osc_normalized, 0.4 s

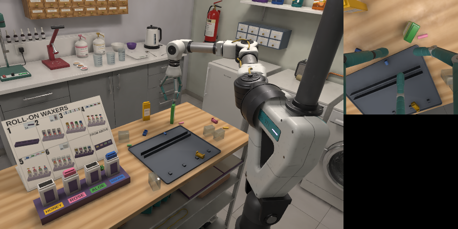R 210 -750 181, 0 0 -100, -94 35 0, 51, tips 0 -32 199, 28 16 199, -28 16 199. Base. Camera 395 517 811, -13 -86 -49, -99 11 6

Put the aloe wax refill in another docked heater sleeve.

[-0.111, -0.177, -0.075, 0.012, -0.004, 0.028, 0.41, 0.000, 0.000, 0.000, 0.000, 0.000, 0.000, 0.000, 0.000, 0.000, 0.000, 0.000, 0.000]
